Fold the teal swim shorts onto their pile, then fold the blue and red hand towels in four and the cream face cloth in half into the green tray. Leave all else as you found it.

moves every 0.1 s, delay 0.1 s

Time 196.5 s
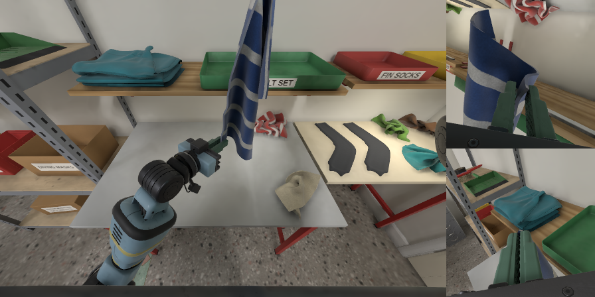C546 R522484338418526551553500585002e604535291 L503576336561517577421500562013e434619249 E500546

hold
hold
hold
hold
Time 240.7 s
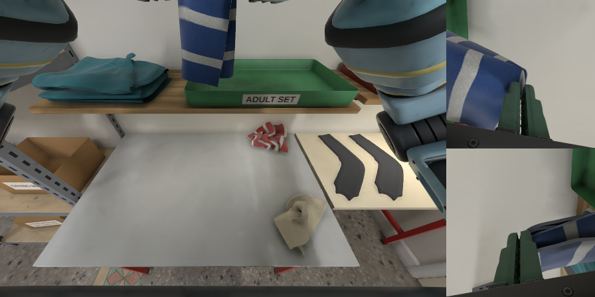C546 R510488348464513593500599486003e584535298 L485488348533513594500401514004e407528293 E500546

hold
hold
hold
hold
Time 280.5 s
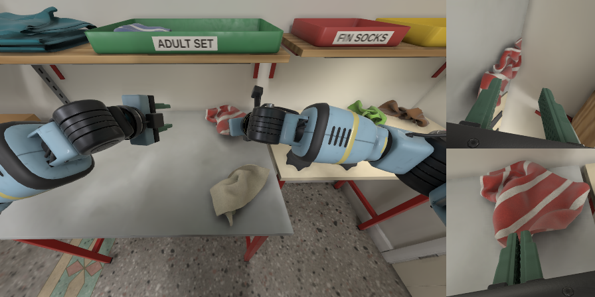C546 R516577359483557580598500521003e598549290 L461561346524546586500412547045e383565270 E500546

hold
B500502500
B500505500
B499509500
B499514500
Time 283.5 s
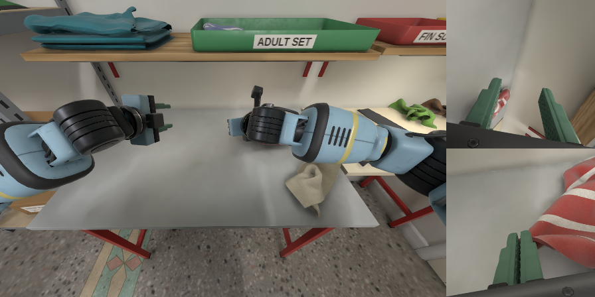C546 R516577359483557580598500521003e598549290 L461561346524546586500412547045e383565270 E500546

R499495492501498500500
R498490484501495500500
R497486479502493501500
R497484478502493501500
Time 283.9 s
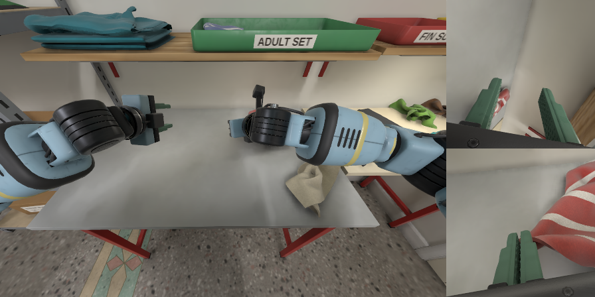C546 R516574354479556580597500526003e600548289 L461561346524546586500412547045e383565270 E500546

R497481478502492501500
R498479478502492501500
R499478479502491501500
R499477480503491501500
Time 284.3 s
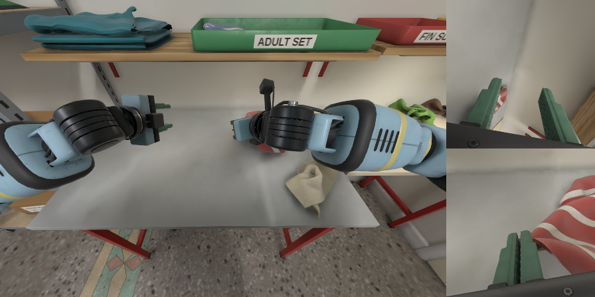C546 R515566344469553579593500537003e606545287 L461561346524546586500412547045e383565270 E500546

R500475481503492501500
R500474482503492502500
R500475485502492502500
R500476487502493501500
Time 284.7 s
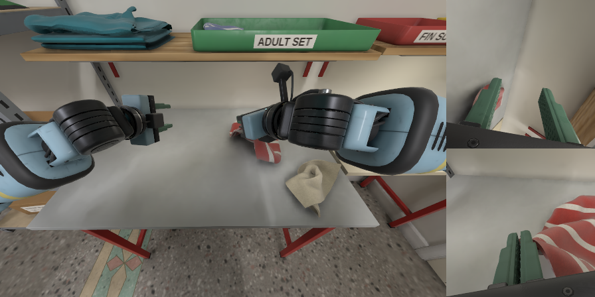C546 R515555336458549577588500548003e612541283 L461561346524546586500412547045e383565270 E500546

R499477489502493501500
R500480491502494501500
R500489494
hold
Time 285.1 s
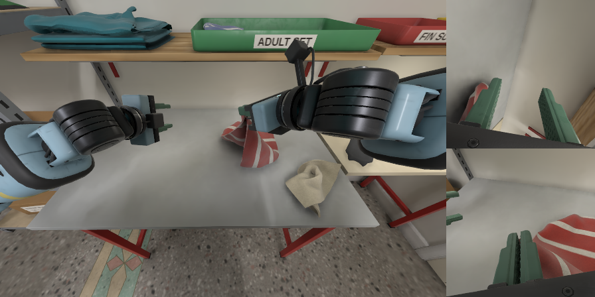C546 R515546332450546574583500556003e616536280 L461561346524546586500412547045e383565270 E500546

hold
R500500501
hold
hold
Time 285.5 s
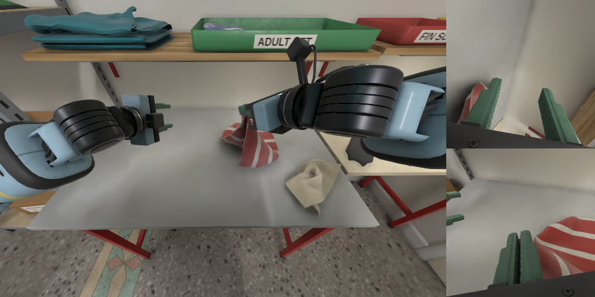C546 R515546332450546574583500556003e616536280 L461561346524546586500412547045e383565270 E500546

hold
R501500501
hold
hold
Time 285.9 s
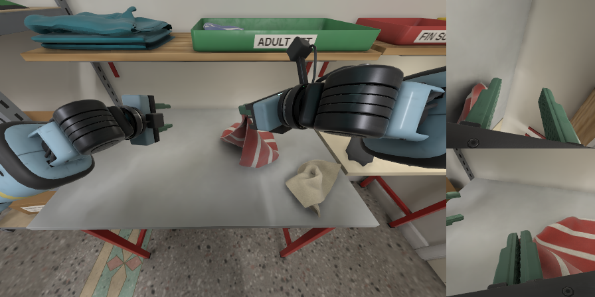C546 R515546332450546574583500556003e616536280 L461561346524546586500412547045e383565270 E500546

hold
hold
hold
R500498499 L500498500
R500492499e499496499 L500491500e503499499
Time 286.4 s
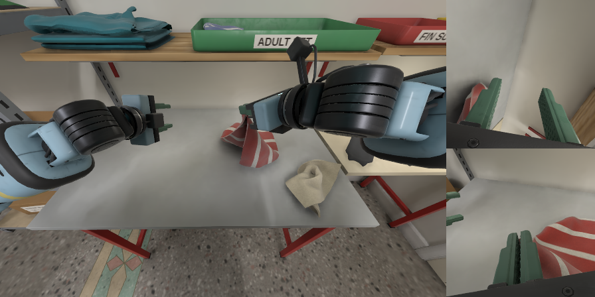C546 R515546332450546574583500556003e616536280 L461561346524546586500412547045e383565270 E500546

R500483499e498492499 L500483500e506495498
R500477500501500500500e498486498 L500477500e505488498
R500473500e498483498 L500473499501500500500e505484499
R500472500e498481499 L500472499e505483500
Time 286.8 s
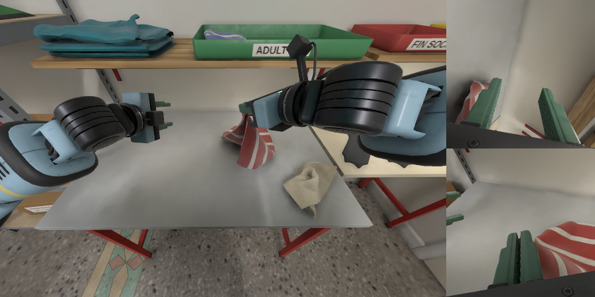C546 R515545333450545574583499556003e616538281 L461560348524546586500412547045e385568271 E500546

R499477500e498483498 L500477500e504484500
R499481500e499484498 L500481501e503484499
R500481500e499484498 L500481500e503484498
R500480500e499484497 L500481500e503484498
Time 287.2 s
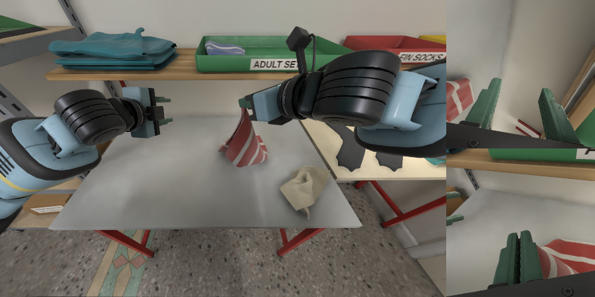C546 R515543335450545574583499556003e615539283 L461558350524545586500411546045e386569273 E500546

R500481500e499484497 L500482500e503484498
R500484500e499486497 L500485500499500500500e503485497
R500490501e500489496 L500490500e503488495
R500498501499500500500e500497498 L500498500e502496495
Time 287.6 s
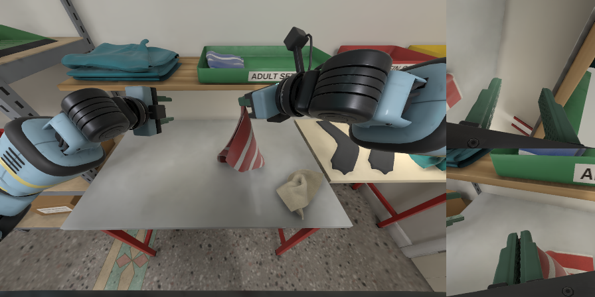C546 R515544338450545574583499556003e614541284 L461559353524545586500411547045e388571275 E500546

Le501501498
hold
hold
hold
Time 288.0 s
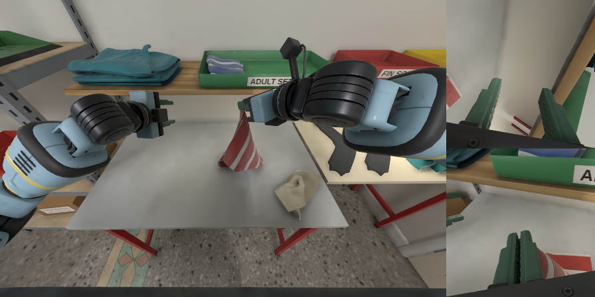C546 R515547340450546574583500556003e614544285 L461562354524546586500412547045e388574275 E500546

L500499500
hold
hold
hold
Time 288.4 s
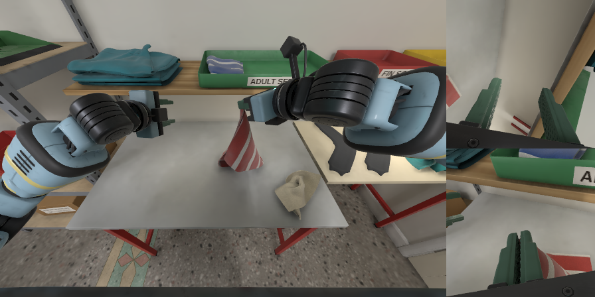C546 R515547339450546574583500556003e614544285 L461562354524545586500412547045e388574275 E500546

hold
hold
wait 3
R500499500 L500500499
R501494500501498501500 L501502495498500496500
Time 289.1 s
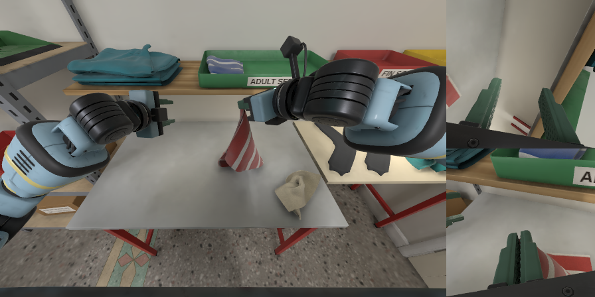C546 R515546339450546574583500556003e614544285 L461562354524545586500412547045e388574275 E500546

R502488499501497502500 L502504491497500492503
R503484499501496502500 L503505489496499490500
R502483499502496501500 L503505487496499489495
R502482499502496501500 L503506486496500488500
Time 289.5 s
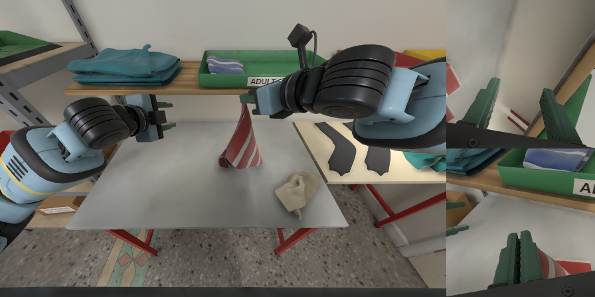C546 R516541339446543572580501560003e616543284 L462563350529546584489415551048e387576273 E500546

R503480499502495502500 L503505486495500487500
R503478499502494502500 L504506486495500486500
R503478499502494502500 L505506486495500486500
R503477499502495502500 L505506485495500485500
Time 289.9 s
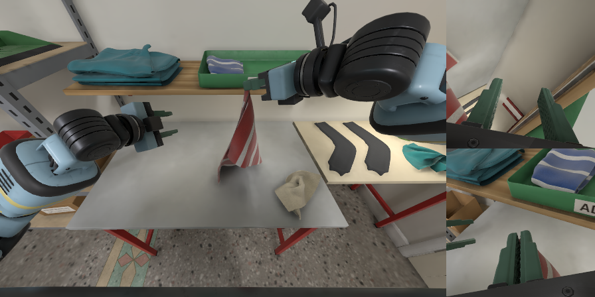C546 R517532339439540569575500566003e618540282 L464566344538545581472422557043e385580268 E500546

R503476499502495502500 L505506485494499485497
R502475499502494502500 L506507484494499485507
R502474499502494502500 L506506485494500484500
R503474499502494502500 L506506485494500484500
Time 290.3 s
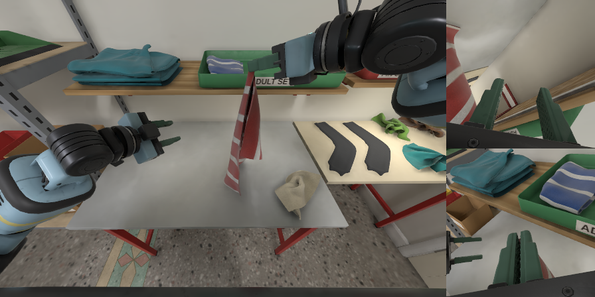C546 R518522338433536565569501572003e620536280 L466569337547543577456436563040e384585262 E500546

R502473499502495502500 L506506485495500485500
R502473499502495502500 L507506485495499485500
R502472499501496502500 L507506486495499485500
R502473499501496502500 L508505487495500485500
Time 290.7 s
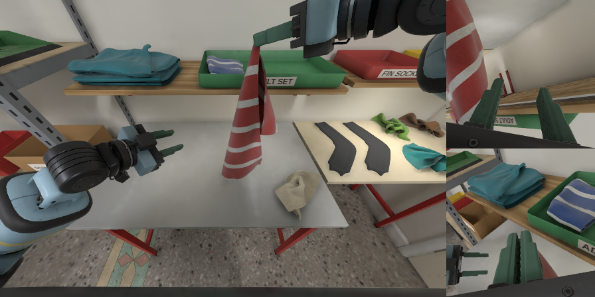C546 R519510338427532560564500577003e620533280 L469571330556537574442454567040e383591254 E500546

R502473498501496501500 L508505487495500485500
R502474499501496501500 L508505487495500486500
R502474499502496502500e496490502 L507505488495500487500
R501476500501497502500e497489500 L507505489495499487500
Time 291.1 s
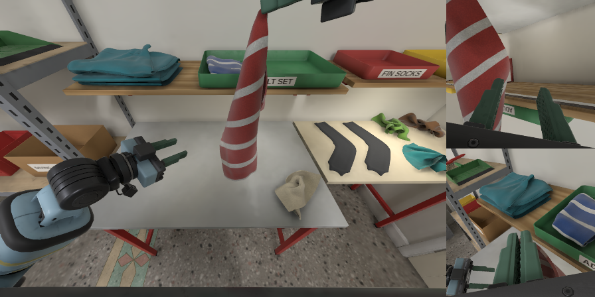C546 R520498337423530556559500581003e618529281 L472573325563529572434472570040e385598246 E500546

R501476500501497501500 L507504490495499487500
R501478499501497501500 L507503491496500488500
R502478499501497502500 L507504491496500489500
R501480500501497501500 L507503492496500490500
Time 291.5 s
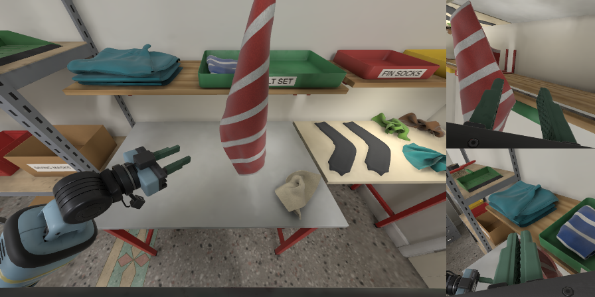C546 R521488337420527553555500583003e616525282 L475575320568522570430490571040e388603240 E500546

R501483500501498501500 L506502493497500492500
R500489500 L503502496498500495500
hold
R500500500
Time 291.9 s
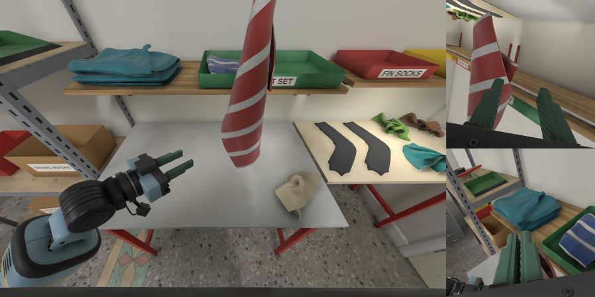C546 R521482337418525551553500585003e614522283 L477576318570518570429500571040e391607235 E500546

hold
hold
hold
L501500500
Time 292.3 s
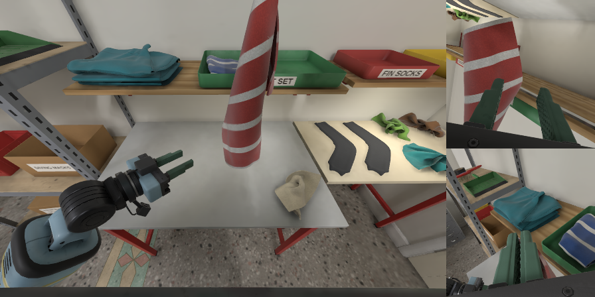C546 R521482337418525551553500585003e614522283 L477576318570518570429500571040e391607235 E500546

hold
hold
hold
hold
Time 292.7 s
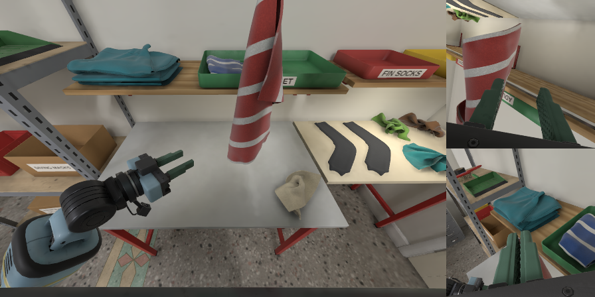C546 R521482337418525551553500585003e614522283 L477576318570518570429500571040e391607235 E500546

hold
hold
hold
hold
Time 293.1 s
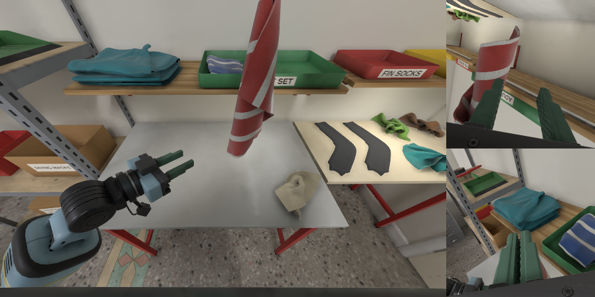C546 R521482337418525551553500585003e614522283 L477576318570518570429500571040e391607235 E500546

hold
hold
hold
hold
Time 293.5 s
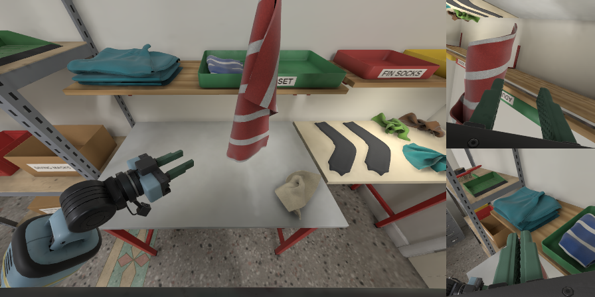C546 R521482337418525551553500585003e614522283 L477576318570518570429500571040e391607235 E500546

hold
hold
hold
hold
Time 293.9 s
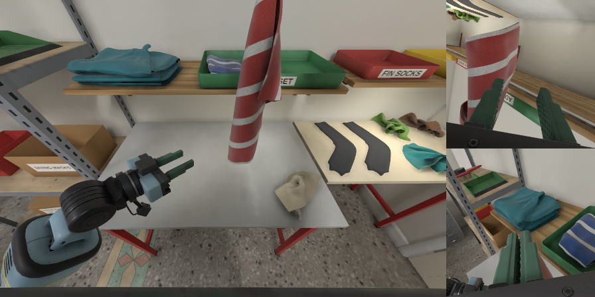C546 R521482337418525551553500585003e614522283 L477576318570518570429500571040e391607235 E500546

hold
hold
hold
hold
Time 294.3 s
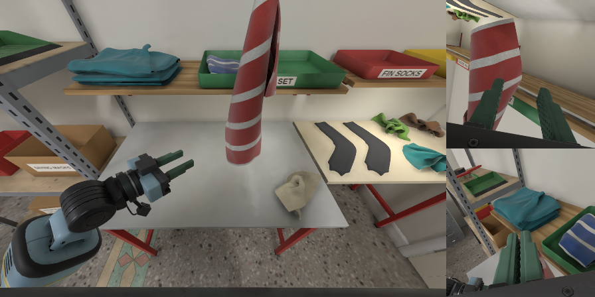C546 R521482337418525551553500585003e614522283 L477576318570518570429500571040e391607235 E500546

hold
hold
hold
hold
